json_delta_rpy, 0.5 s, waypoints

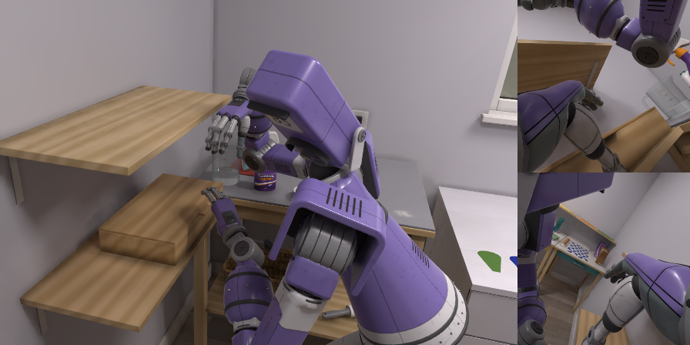R 339 -51 315, 3 40 -91, 16 90 40, 96, tips 15 -12 123, 21 106 124, 4 106 126, -13 107 122. L 412 -165 78, 63 -64 -44, -31 32 -90, 96, tips 15 12 123, 21 -106 124, 4 -106 125, -13 -107 121. Base. Camera 56 864 676, 20 -90 -40, -97 -25 6

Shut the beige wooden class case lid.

{"right": {"position": {"x": 0.0, "y": 0.0, "z": 0.1}, "thumb": {"thumb_x": 0.1, "thumb_y": -0.3, "thumb_z": 0.6}, "index": {"index_x": -0.1, "index_y": -0.4, "index_z": 0.4}, "middle": {"middle_x": 0.1, "middle_y": 0.2, "middle_z": 0.0}, "ring": {"ring_x": 0.1, "ring_y": 0.0, "ring_z": 0.0}}, "left": {"position": {"x": -13.9, "y": 4.7, "z": 10.3}, "thumb": {"thumb_x": 0.1, "thumb_y": 0.5, "thumb_z": -0.1}, "index": {"index_x": -0.1, "index_y": -0.4, "index_z": -0.1}, "middle": {"middle_x": 0.1, "middle_y": -0.3, "middle_z": 0.0}, "ring": {"ring_x": 0.1, "ring_y": -0.3, "ring_z": -0.1}}, "base": {"forward": -0.2, "left": 0.0, "turn_left": 0.0}}
